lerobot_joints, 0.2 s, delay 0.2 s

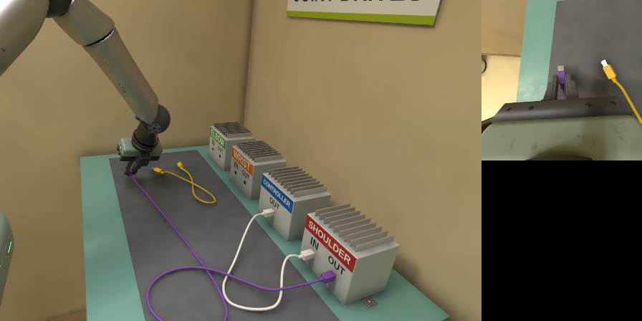R joints -41 42 -8 104 58 46 -109, 404 401 42, -26 47 -84, 96 19 -19, 15. Torso joints 503. Camera 301 -509 484, 42 81 -41, 90 -43 8
{"j1.pos": -41.3, "j2.pos": 42.4, "j3.pos": -8.1, "j4.pos": 104.1, "j5.pos": 57.9, "j6.pos": 46.4, "j7.pos": -108.8, "grip.pos": 14, "t1.pos": 503.5}

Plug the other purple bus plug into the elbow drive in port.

{"j1.pos": -44.7, "j2.pos": 39.7, "j3.pos": -12.4, "j4.pos": 101.5, "j5.pos": 56.5, "j6.pos": 47.3, "j7.pos": -98.7, "grip.pos": 6, "t1.pos": 502.3}
